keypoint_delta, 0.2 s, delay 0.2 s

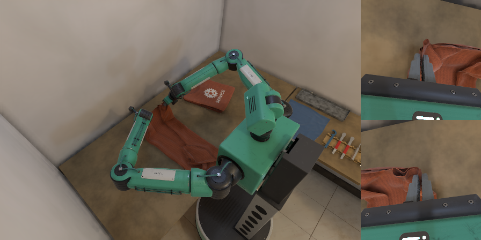R -134 1108 1028, -44 86 26, 63 9 77, 6. L -286 1109 857, -29 86 41, 72 -8 69, 4. Base. Camera 1242, -3 78 62, 100 3 0

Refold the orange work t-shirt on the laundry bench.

R526471476492496502498496509 L527472475489494504496493510
